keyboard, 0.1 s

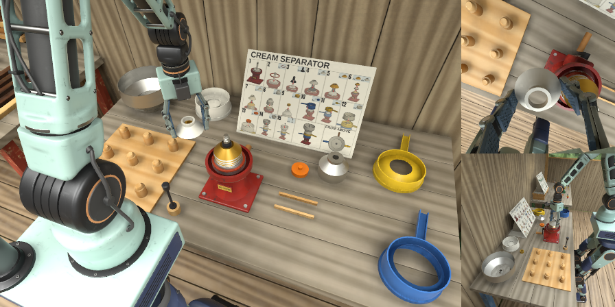R -154 581 645, 0 100 0, 96 0 29, 79. Base. Camera 815, -5 73 68, 100 7 0

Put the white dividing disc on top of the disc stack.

> d21 r7 s7 x8
